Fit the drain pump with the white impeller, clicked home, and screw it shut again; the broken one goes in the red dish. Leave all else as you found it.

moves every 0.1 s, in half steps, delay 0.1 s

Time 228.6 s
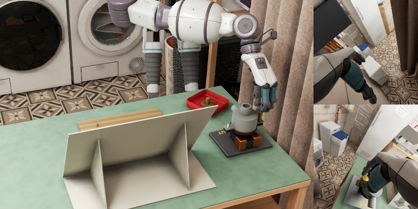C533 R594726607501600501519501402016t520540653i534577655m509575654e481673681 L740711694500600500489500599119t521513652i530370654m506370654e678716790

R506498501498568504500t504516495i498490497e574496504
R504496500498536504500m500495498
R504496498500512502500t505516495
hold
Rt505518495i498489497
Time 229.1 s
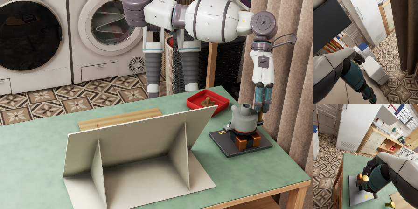C533 R595726607500600500480500402016t520539653i534577655m509575654e494673682 L740711694500600500489500599119t521513652i530370654m506370654e678716790

R502496498500488500500t503510498i499494499m500497499
R502494498500460500500t500501500i500499500m500499500
R502492498500430500500t500499500i500501500m500501500e434494495
R500492500500410500500e424492496
R500492500500404498500t500500499i500501499m500501499e428484496
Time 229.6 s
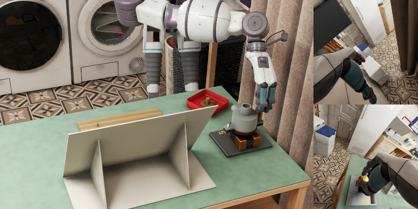C533 R595725607499600500514500401020t520537653i534578655m509576654e487673681 L741711694500600500489500599119t521513652i530370654m506370654e678716790

R498498500500410498500t500500499i500502499m500501499e442484496
R500498500500418496500t500497500i500504500m500503500
R500500500502424496500m500503500
R500500498502428498500m500503500e500502500
R498498498502430498500e514494498
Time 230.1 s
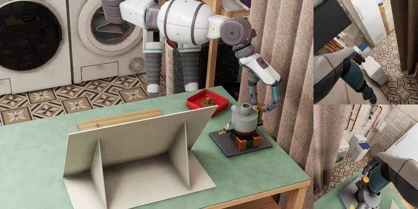C533 R595724607499600499578500437026t520535653i534582655m509580654e475670680 L741711694500600500489500599119t521513652i530370654m506370654e678716790

R500500498502430498500
R500500498502428498500t501500500
R500504498502428500500i499499499
R500502496502428500500t501503500i499495499m500498500
R502504498502426500500t501505501i500494500m500496501
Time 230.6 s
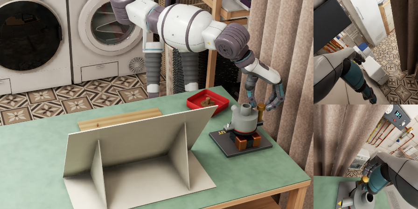C533 R594725607500600499599500489027t520534653i534582655m509581654e484671680 L740711694500600500489500599119t521513652i530370654m506370654e678716790

R502506502502452500500t501504500i500496500
R500504502502508502500t501505500i500501500m500496500e494494497
R496504502502554502500t501506498i499498499m500499499
R496500504502570500500t502516495i499493498m500495497
R497500506500572498500t503523492i498487496m500492496
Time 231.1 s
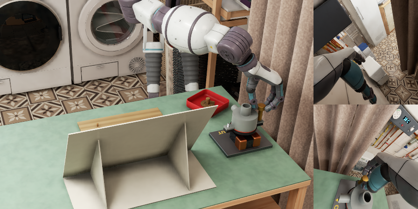C533 R595726607500600500600500499019t520538653i534579654m509577654e490670681 L741711694500600500489500599119t521513652i530370654m506370654e678716790

R502500504500572500500t504524492i498486496m499489495
R504500504500572500500e452506501
R502498502500572500500e473522505
R502498502500572498500m500490496
R502498502498574500500
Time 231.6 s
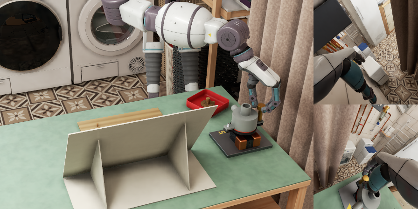C533 R594726607500600501580501440016t519540653i534577654m508576653e476672681 L741711694500600500489500599119t521513652i530370654m506370654e678716790

R504498502498578500500
R504500502498584502500
R504500500500594502500e558500500
R504500500500598502500
R504500500498590502500
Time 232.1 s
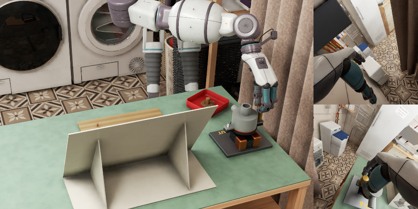C533 R595726607501600501528501404016t520540653i534577654m509576653e481674681 L740711694500600500489500599119t521513652i530370654m506370654e678716790

R504498500498554502500t503513496i499493498m500495498
R502494498498494504500t500501500i500499500m500499500e500490498
R500492498500442502500t501499500i500501500m500501500
R498492500500412500500
R498496500500406500500t500500499i500502500m500501500e430484494
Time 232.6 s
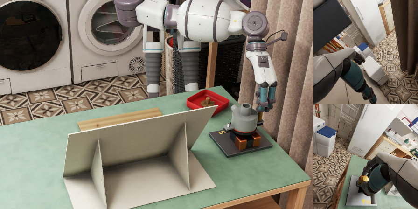C533 R595725607500600500514500401020t520538653i534578655m509578654e487673681 L741711694500600500489500599119t521513652i530370654m506370654e678716790

R500496500500410498500e446476494
R500496498502418498500t500498500i500503500m500502500
R500498498502424498500t500498500i500502500m500502499
R500500498502428496500m500502499e496492498
R498500498502428496500e507474493
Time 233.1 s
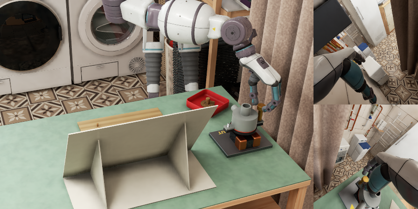C533 R595725608499600500578501437025t520536653i534582655m509580653e476670680 L741711694500600500489500599119t521513652i530370654m506370654e678716790

R496498496500430498500m500499500
R500498496500430498500t501499501m500500501
R502502498502428500500e566508503
R500502496502426500500t501502501i499496500m500500501
R500504496502426502500t501505500i499494500m500496501
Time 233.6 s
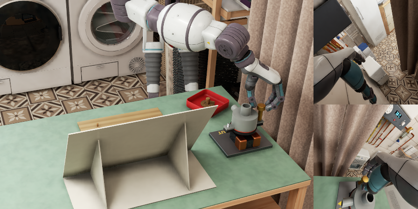C533 R595725607500600499600500496026t520535653i534581655m509581654e483669680 L740711694500600500489500599119t521513652i530370654m506370654e678716790

R500506500502452500500t501506500
R502504502502508502500i500499500m500495500
R498502500502554502500t501510497i500496498m500498498e426506494
R496500502502572500500t502519494i499492497m500494497
R498498502500574498500t503522492i498489496m500493496
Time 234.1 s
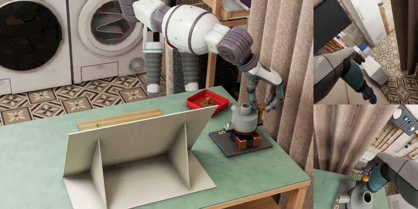C533 R595726606499600500600501499018t520538653i534578655m509576654e490668680 L741711694500600500489500599119t521513652i530370654m506370654e678716790

R502498504500572498500t504522492i498487496m500491496
R504498504498570500500t504523492i498486496e452498501
R504498502498570500500t505523492e473526507
R504498502498572500500e491542511
R504498502500576500500
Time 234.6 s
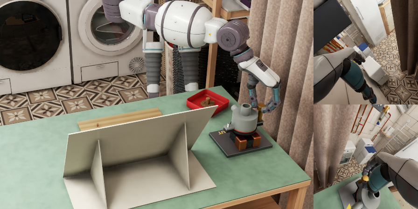C533 R594726607499600500584501446016t519540653i534577655m509576653e476669680 L741711694500600500489500599119t521513652i530370654m506370654e678716790

R504498502500578500500
R506498503498584500500
R506498503498592502500
R506498503498596502500e576500502
R506498501500590502500
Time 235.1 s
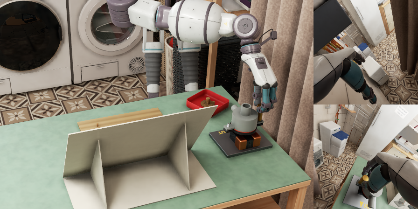C533 R594726607501600501519501402016t519540652i535577655m509576653e481674681 L740711694500600500489500599119t521513652i530370654m506370654e678716790

R506496501500554504500t503513497i498493498m500496499
R504494498500494504500t500501500i500499500m500499500
R502492498498442502500t501500500i500501500m500501500e450490495
R500492500500412500500t501500500e426490494
R500492500500404500500t501500500i500502500e430482494
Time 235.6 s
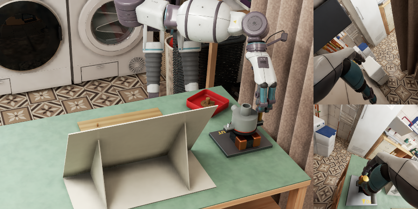C533 R595725607500600500514500401020t519538653i535578655m509577654e487674681 L741711694500600500489500599119t521513652i530370654m506370654e678716790

R498498500500410498500t500500499m500500499e444484496
R500498498500418496500t500498499i500503500m500502499
R500500498502424496500t500497499m500503499
R498500498502428498500e498502498
R498498498502430498500t500499500m500501500e512492497
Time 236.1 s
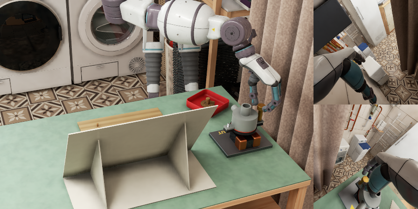C533 R595725607499600499574500433024t519536652i535581655m509580653e476671681 L741711694500600500489500599119t521513652i530370654m506370654e678716790

R498498498502430498500t501500501m500500501
R500498496502428498500t501500501i499500500
R500504498502428500500t502500501m500500501
R502504498502428500500t501502501i499496500
R502504498502426502500t501505500i500494500m500496501
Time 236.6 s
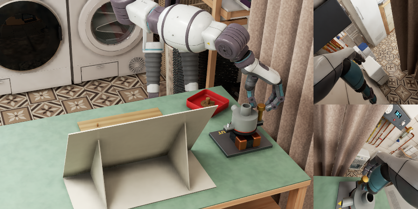C533 R595725607500600499600500495026t521535653i534582655m509581654e484671681 L740711694500600500489500599119t521513652i530370654m506370654e678716790

R500508500502452502500t501506500i500494500
R500504502502506502500i500499499m500495500e492498499
R498502502502554502500t500506499i500497499m500499499e420512493
R496500504500572500500t502514496i499493498m500496498
R498500504500572498500t503521493i498489497m499493496
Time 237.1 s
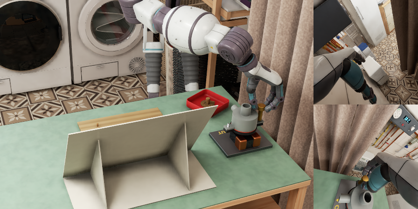C533 R595726607499600500600501499019t520538654i534578655m509577654e491670681 L741711694500600500489500599119t521513652i530370654m506370654e678716790

R502500504500572498500t504521493i498488496m499491496
R504500502500572498500i498487496m499490496e453508503
R502498502498574500500t504521493i498487496m500490496e471522507
R500498502498574500500t505523492
R502498500498576500500t505522493
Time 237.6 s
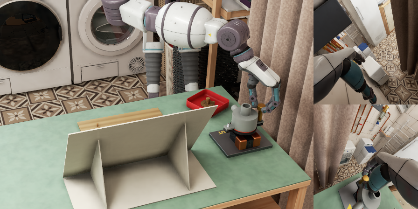C533 R594726607500600501580501439016t520540653i534577655m509576654e476673681 L741711694500600500489500599119t521513652i530370654m506370654e678716790

R502498500498578500500
R502498500500584500500
R504500500500594502500t504520493e560500501
R504500500498596502500t504520494m499492497
R504500500498590504500t504519494i497488496
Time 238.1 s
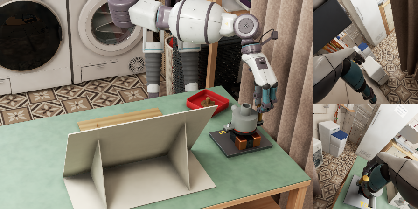C533 R595726607501600501518501402016t520540653i535577655m509576654e482674681 L740711694500600500489500599119t521513652i530370654m506370654e678716790

R502500500500566504500
R502500498500534504500
hold
hold
hold
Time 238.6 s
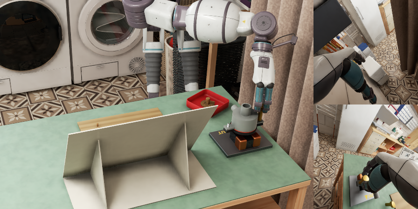C533 R595726607500600500480500402016t520540653i534577655m508576654e494675682 L741711694500600500489500599119t521513652i530370654m506370654e678716790

hold
R500494500500470500500t504516496i499491498m500494498e466490494
R500492502500438500500t501505499i500497499m500498499
R498490500500414498500t500499500i500500499m500500499
R498492500500404498500i499500500m500501500e422490496
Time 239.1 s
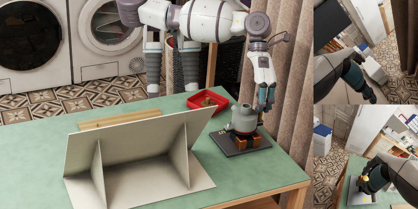C533 R595726607499600500508500400018t521539653i534577655m508576654e489674681 L741711694500600500489500599119t521513652i530370654m506370654e678716790

R500492500500406498500t499499500i499501500m500501500e434476493
R500494500500416498500m500501500e454480495
R498500500502422496500t500497500i500502500m500503500
R498500498502424496500i500503500m500503500
R498500498502426496500m500503500e506496499
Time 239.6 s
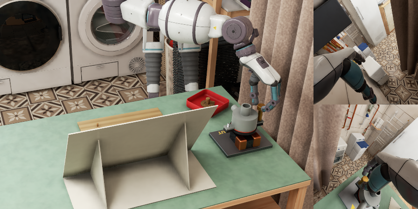C533 R595724607499600499575500433023t520536653i534580655m508579654e476671680 L741711694500600500489500599119t521513652i530370654m506370654e678716790

R498500498502428498500m500501500
R500498498502428498500m501500500
R502504500502428498500t501500500
R502504498502428500500t501503500i500497500
R500504496502426500500t501506500i500494500m500496501
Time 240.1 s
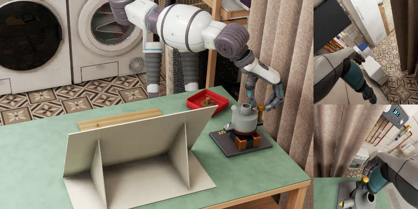C533 R595725607500600499600500491026t521535653i534582655m509581654e483672681 L741711694500600500489500599119t521513652i530370654m506370654e678716790

R502506498502438500500i500494500
R502504500500490502500t500501500i500498499m500496500e520490500
R502502502500542502500t501506499i499496499
R498502504500570500500t501517495i499493498m500495497
R498500504500574498500t503525492i498489497m500492496e412504494
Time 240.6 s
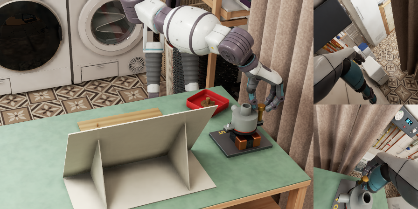C533 R595726607499600500600501503020t520537654i534577655m509577654e492670681 L741711694500600500489500599119t521513652i530370654m506370654e678716790

R500500502500572498500t504525492i498489496m500491496
R502500502500572498500t504523493i498488496e448502500
R502500502500572500500e469526507
R502498502500574500500t505522493
R502500502498576500500t505521493
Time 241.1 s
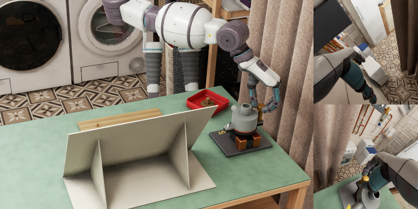C533 R595726607500600501582501443017t519540653i534576655m509577654e477672681 L741711694500600500489500599119t521513652i530370654m506370654e678716790

R504498502498576500500t505520494i498489497
R504500502498580500500i498490497m499492497
R504500502500592502500t504519494
R504500502500598502500t504518494m499493497
R504500500500590502500e582498503
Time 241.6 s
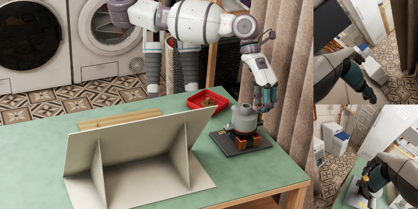C533 R595726607501600501531500405017t520540653i534577655m509577654e481675681 L740711694500600500489500599119t521513652i530370654m506370654e678716790

R504498500498564504500t503512497i499493498m500495498
R502494500498506504500t501503500i500499500m500499500
R500492500500452502500t501500500i500501500m500501500
R498492500500416502500t501500500i500501500e428492494
R498494500500404500500t500500499i500501500m500501500e428482494
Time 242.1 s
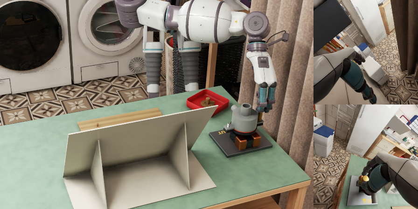C533 R595725607500600500510500401020t521538654i534578655m508578654e488675682 L741711694500600500489500599119t521513652i530370654m506370654e678716790

R498496500500408498500t499499500i500501500e440478493
R498498498502416498500t499496500i500504500m500504500
R498500498502422498500
R498500498502426496500e492492499
R498500498502428496500t501499500e505472494
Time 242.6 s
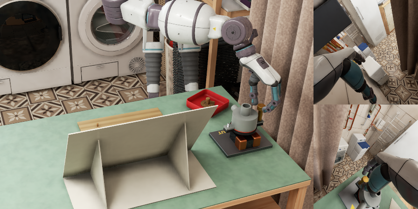C533 R595725607499600500572501430026t520535653i534581655m508581654e476671681 L741711694500600500489500599119t521513652i530370654m506370654e678716790

R498496496502430498500m501499500e521476494
R498500498502430498500
R500504498502428498500i500499500
R500502496502426500500t500503500i500496500m500499501
R502504498502426502500t500506500i500493500m500496501
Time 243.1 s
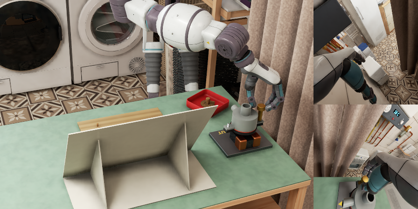C533 R595725607500600499600500493027t521534653i534582655m509581654e483669680 L741711694500600500489500599119t521513652i530370654m506370654e678716790

R502508500502442500500m500495500
R502506502502494500500t500502499i499497499m500498499e510494501
R498504504502546502500t501509497i499495498m500497498e432504495
R496502504500570502500t502519494i498492497m499494497
R498500504500572498500t504526492i498488496m499490496
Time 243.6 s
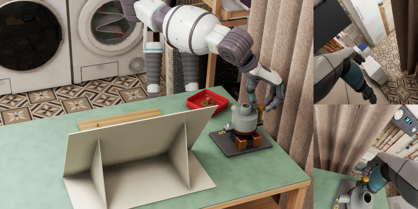C533 R595726607499600500600501501019t520538653i534577655m509577654e491668680 L741711694500600500489500599119t521513652i530370654m506370654e678716790

R502500504500570498500
R502500504500570498500i498487496m500489496e448494498
R504500502498570500500e467518504
R502500502498570500500t505523492e487544511
R502500502500574500500
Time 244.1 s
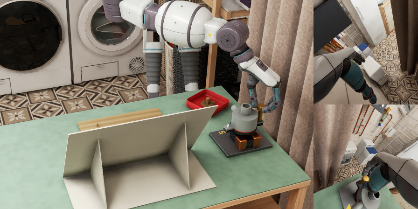C533 R595726607500600500582500443016t519540653i534576655m509577654e476669680 L741711694500600500489500599119t521513652i530370654m506370654e678716790

R502500502500578500500
R504500502498584502500t505521493i498488496m499490496
R504500500498594502500
R504500500500598502500
R504500500500592502500
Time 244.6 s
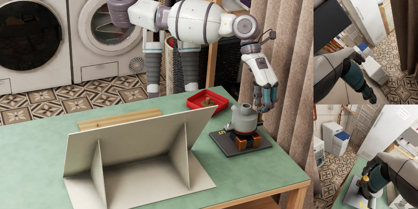C533 R595726607501600500522500403016t520540653i535576655m509577654e481674681 L740711694500600500489500599119t521513652i530370654m506370654e678716790

R504498500498564502500t503514496i498493497m500494497e566496503
R502494500498506504500t501503499i500498499m500499499
R500492500500452504500t501500500i500501500m500501500
R498490500500416502500t500499500e430492494
R498492500500404498500i500501500e424484494
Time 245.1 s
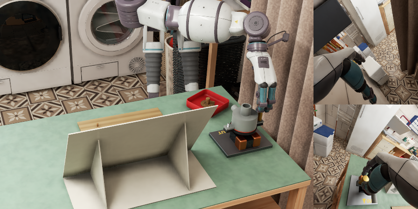C533 R595725607499600500510500401019t520538653i535577655m508578654e488675682 L741711694500600500489500599119t521513652i530370654m506370654e678716790

R496494498500408498500t500499500i500501500m500500499e438478493
R498500498502416498500t500497500i500503500m500503500
R498500498502422498500i500503500m500503500
R498502498502426498500t500498500i500502500m500503500e492494499
R498500498502430498500i500502500m500501500e505472492
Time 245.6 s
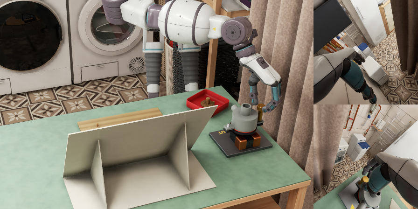C533 R595725607499600499577500436025t520535653i535581655m509581654e476671681 L741711694500600500489500599119t521513652i530370654m506370654e678716790

R498498498502430498500t501500500i499501500e521476494
R498498498502430498500t501499500
R500502498502428498500
R498504496502428500500t501501501i500497500m501499501
R500508496504426500500t501504501i500495500m501496501
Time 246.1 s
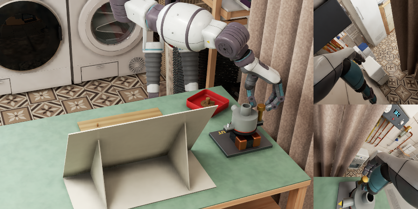C533 R594724607500600499600500493027t521534653i534582655m509582654e483669680 L740711694500600500489500599119t521513652i530370654m506370654e678716790

R502508500504442500500t501504500i500495500
R502506502502494502500t500506500i499500500m500494500e514494502
R498502502500546502500t501507498i499497499m499497498e430504492
R494500503500570500500t502517495i499493498m499494497
R497500506500574498500t503524491i498487495m499492495
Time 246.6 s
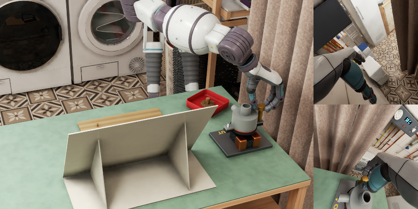C533 R595726606499600499600501502019t520538653i534579655m509576654e491668680 L741711694500600500489500599119t521513652i530370654m506370654e678716790

R502500504500572498500t504523492i498486495m500491496
R504500504500570498500t504522493i497484495m500489496e450498501
R504500504500570498500t505523493e471524507
R504500504500572500500m499490496e491546511
R504500502500574500500t505524492
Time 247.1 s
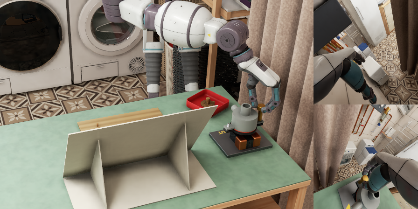C533 R594726607500600500582500442016t519540653i534578654m509575654e476669680 L741711694500600500489500599119t521513652i530370654m506370654e678716790

R504500502500576500500t505523492m499491496
R504500502498582502500t505521493i498487496m500492497
R506502503498592502500
R506502501498598502500t506520494
R506500501500592502500m500493497e584500505
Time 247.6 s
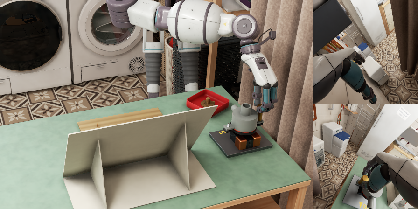C533 R594726607501600500523500403016t519540653i534578655m508575654e481675681 L740711694500600500489500599119t521513652i530370654m506370654e678716790

R504500500500574502500
R504500498500542504500t505519494
hold
hold
hold
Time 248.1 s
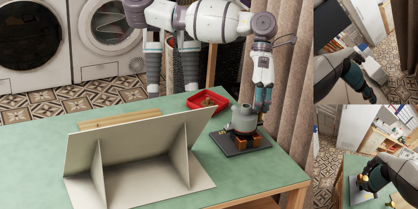C533 R595726607500600500480500402016t519540653i534577655m508575654e494675682 L741711694500600500489500599119t521513652i530370654m506370654e678716790

R502498498500470500500t504513497i499492498m500496499
R502494498500440500500t501503500i500498500m500499500e438494493
R500494498500414500500t500499500i500501500m500501500
R500494498500404498500e426488494
R500496500500406498500t500500499i500501499m500501499e436480495
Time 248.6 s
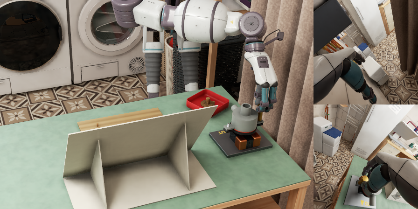C533 R595725607499600500516500401019t519538654i534578655m508576654e485674681 L740711694500600500489500599119t521513652i530370654m506370654e678716790

R500496500500416498500i500501500m500501500
R500498500502422498500t500498500i500504500m500503500
R498502498502426496500t500497500i500503500m500503500e492500497
R500500498502428496500e503478492
R498500498502430498500e517474492
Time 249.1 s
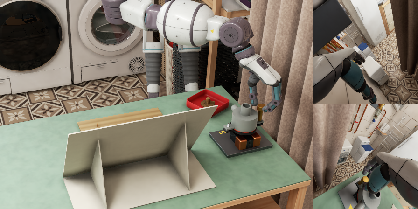C533 R595725607499600499583500443025t519535653i534582654m508580654e476671681 L741711694500600500489500599119t521513652i530370654m506370654e678716790

R498496498502430498500t501500500
R500502500502428500500t502500500m501501500
R500504498502426500500t502502500i500499500m501500500
R502504498502426500500t501505500i500496500m501496500
R500508500504434500500t501504500
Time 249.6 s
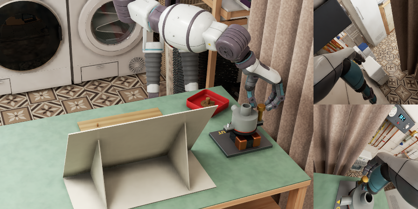C533 R595725607500600499600500503026t521535653i534581654m509581654e486670680 L741711694500600500489500599119t521513652i530370654m506370654e678716790

R502506502502484502500t500504500i500496500e532490501
R500504502502538502500t500499500i500498500m500501500
R496502504502568500500t501510498i499497499m499497499
R498502504500572498500t503519494i498493497m499493497e412502494
R500502502500572498500t503525491i498489496m499489495
